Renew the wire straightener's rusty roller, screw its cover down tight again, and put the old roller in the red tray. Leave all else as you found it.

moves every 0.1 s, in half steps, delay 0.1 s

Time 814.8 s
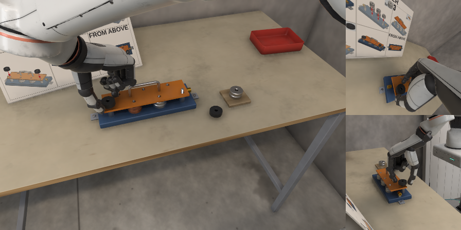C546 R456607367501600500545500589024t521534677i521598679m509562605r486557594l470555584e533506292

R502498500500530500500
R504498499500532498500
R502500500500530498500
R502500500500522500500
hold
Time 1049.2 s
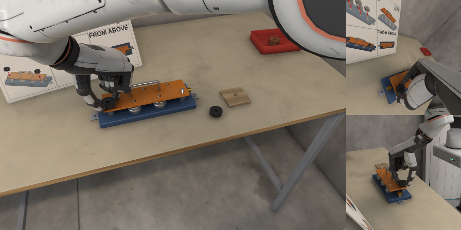C546 R456608367500600500564500577016t521541676i522592678m510563589r486560580l469559572e528512294

R502498500500534500500
R502496500498534500500
R502498500498532500500
R503498497500528500500
R501496498500518500500
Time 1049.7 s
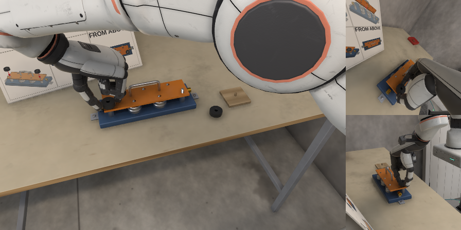C546 R456608367500600500585500552016t521541676i522592678m510563589r486560580l469559572e522523299

R501498498500512500500
hold
hold
Rt502505499i501492498
Rt500502500i500497500
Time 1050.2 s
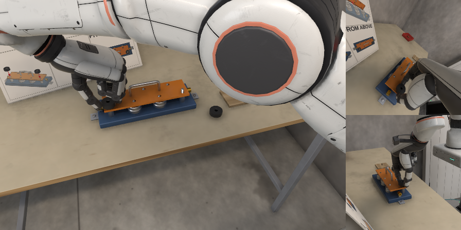C546 R456608367500600501590500543016t521541676i522592678m510563589r486560580l469559572e520527300

Rt500499500i500501500
Rt500499500i500501500
Rt500498500i500502500
Rt500497500i500502500
Rt500495500i500505500m500499502r500499502l500499502
Rm500499508r500498506
